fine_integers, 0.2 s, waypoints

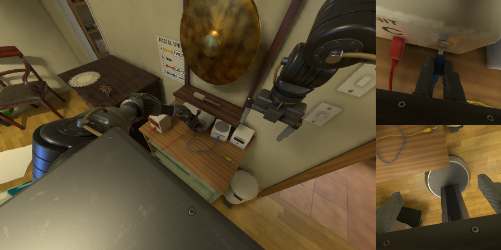R 456 9 467, 0 0 -100, 0 -100 0, 110. L 611 328 47, 50 0 -87, 0 -100 0, 14. Base. Camera 109 46 798, 49 38 -78, 61 -79 0
45617,910,46689,31414,4,9,11000,61057,32772,4686,-30353,28,-8099,1386,0,0,0

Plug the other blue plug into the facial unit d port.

45699,913,46655,31411,4,3,11000,61986,32742,4664,-30356,11,-8138,0,-4,0,-3
